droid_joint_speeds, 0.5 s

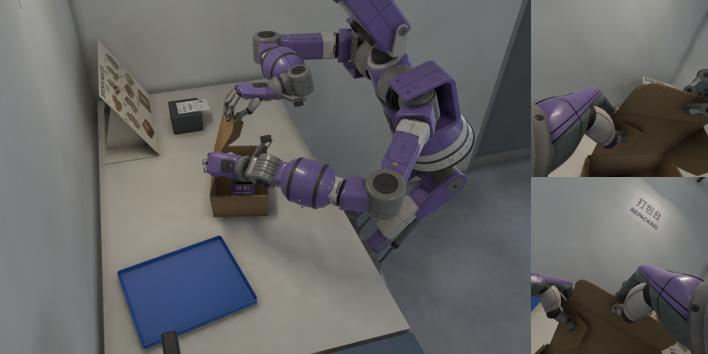R joints 118 20 -84 121 14 -104 94, 558 26 283, 64 4 -77, 77 -12 63, 0, tips 17 41 123, 22 53 125, 6 52 125, -13 51 121. L joints 98 53 -72 94 106 -24 28, 614 85 190, 1 -83 -56, -98 11 -18, 2, tips 13 -34 124, 20 -50 124, 5 -52 123, -13 -54 121. Torso joints 382. Base. Camera 758 1210 1063, -19 -74 -64, -97 25 0

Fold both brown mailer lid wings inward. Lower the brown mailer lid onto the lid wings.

[-0.04, -0.05, -0.42, 0.14, -0.60, -0.18, 0.20, 1.00, 0.000, 0.002, 0.001, 0.000, -0.003, 0.000, 0.000, 0.000, 0.002, 0.000, 0.002, 0.000, -0.09, 0.04, 0.03, 0.08, -0.01, 0.13, -0.10, 1.00, 0.003, -0.001, -0.002, 0.000, 0.000, 0.000, 0.000, 0.000, 0.000, 0.002, 0.002, -0.001, 0.002, 0.000, 0.000, 0.000]
